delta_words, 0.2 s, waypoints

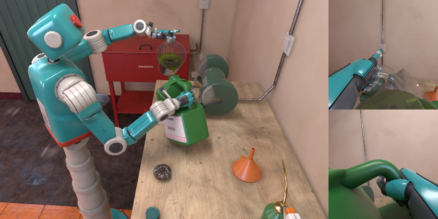R 104 500 783, 45 21 87, 81 -50 -30, 0, tips 24 43 67, 13 23 47, 3 22 47, -6 19 44, -14 19 43. L 41 368 957, 55 51 -67, -83 21 -52, 0, tips 42 -63 52, 14 -25 42, 3 -25 40, -8 -25 38, -19 -29 37. Camera 1657, -1 60 80, 100 1 0

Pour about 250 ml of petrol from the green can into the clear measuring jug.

R up 1 tipleft 1t498504497i502507488m500507490r499509491l500509486 L left 1 up 1 tipaway 0t500500500i501498497m500498496r500498497l500499500
